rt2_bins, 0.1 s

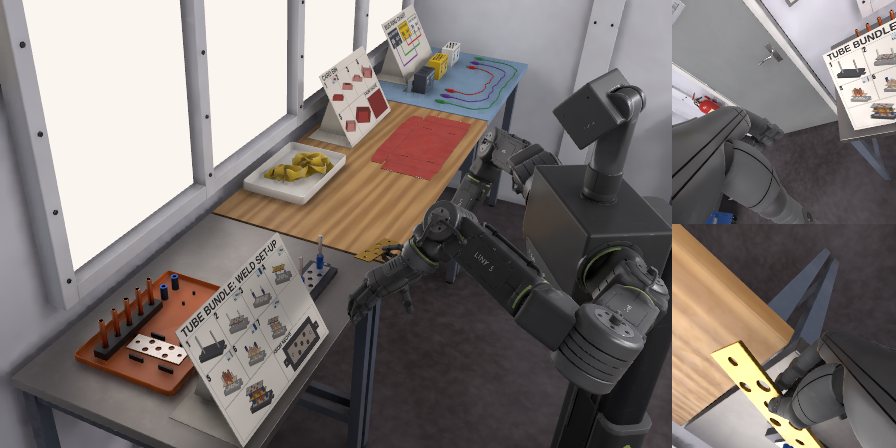R 318 -583 902, 85 -53 0, -1 0 -100, 0, tips 10 32 104, 17 44 106, 1 42 105, -8 36 47, -18 35 43. L 493 165 1297, 0 0 -100, -100 0 0, 81, tips 13 10 103, 18 -89 104, 3 -90 105, -11 -90 102, -24 -88 86. Base. Camera 720 1102 2071, -13 -84 -53, -99 12 4

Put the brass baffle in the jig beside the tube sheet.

0 131 128 132 127 128 130 255 128 128 128 128 128 128 128 128 128 128 128 128 128 128 128 128 128 128 128 128 128 0 128 128 128 128 128 128 128 128 128 128 128 128 128 128 128 128 128 128
